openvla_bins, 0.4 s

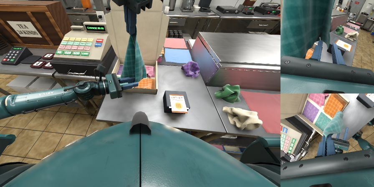R -31 -211 304, -7 35 93, 67 71 -22, 2. L -28 -55 441, 92 -21 34, 38 73 -57, 26. Base. Head 0 52. Camera 497, 0 -62 -79

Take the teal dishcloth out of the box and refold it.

128 128 128 128 128 128 0 132 127 129 128 128 128 61 128 128 128 128 128
